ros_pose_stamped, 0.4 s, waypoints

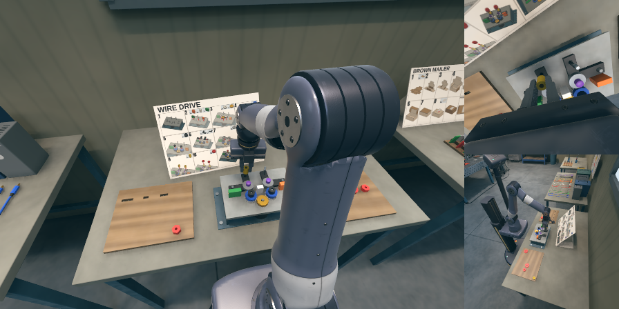R 461 14 136, 1 0 -100, -13 -99 0, 18. Base. Head -10 46. Camera 20 140 677, 69 -12 -72, -17 -99 0
pose: {position: {x: 0.4611, y: 0.0138, z: 0.1356}, orientation: {x: -0.998, y: 0.067, z: -0.004, w: 0.002}}
gripper: {position: 0.0183}
base: {forward: 0.0000, left: 0.0000, turn_left: 0.000}
head: {pan: -0.170, tilt: 0.802}

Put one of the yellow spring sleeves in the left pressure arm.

pose: {position: {x: 0.4610, y: 0.0142, z: 0.1309}, orientation: {x: -0.991, y: 0.131, z: -0.001, w: 0.001}}
gripper: {position: 0.0000}
base: {forward: -0.0001, left: -0.0001, turn_left: -0.001}
